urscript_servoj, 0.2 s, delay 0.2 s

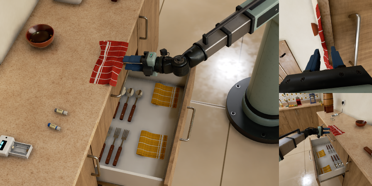R joints -6 81 97 97 -84 -50 3, 885 -82 444, 70 -70 -17, -12 12 -98, 33. Camera 1451 991 1770, -31 -54 -78, -86 51 -1
servoj([-0.1020, 1.4218, 0.097, 0.097, -1.4670, -0.8756, 0.0493])
rq_move(164)

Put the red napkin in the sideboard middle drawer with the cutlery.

servoj([-0.0827, 1.4231, 0.103, 0.103, -1.4670, -0.8571, 0.0450])
rq_move(173)
